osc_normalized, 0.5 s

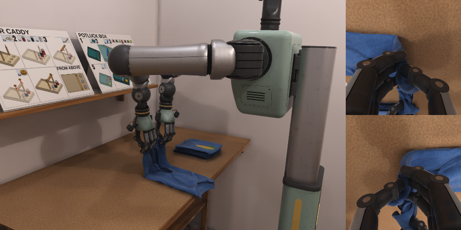R 496 -63 927, 1 10 -100, -99 15 0, 0, tips 0 -6 143, 23 4 145, 0 12 148, -23 5 145. L 507 71 928, -2 -10 -99, 99 -14 0, 1, tips 0 5 143, 23 -5 144, 0 -14 148, -23 -5 145. Base. Camera -178 1139 1363, 45 -86 -22, -88 -47 4

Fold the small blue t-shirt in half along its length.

[-0.038, 0.006, 0.012, 0.000, 0.000, 0.000, 1.00, 0.000, 0.000, 0.000, 0.000, 0.000, 0.000, 0.000, 0.000, 0.000, 0.000, 0.000, 0.000, -0.032, 0.008, 0.006, -0.002, -0.004, 0.001, 1.00, 0.000, 0.000, 0.000, 0.000, 0.000, 0.000, 0.000, 0.000, 0.000, 0.000, 0.000, 0.000, 0.000, 0.000, 0.000]
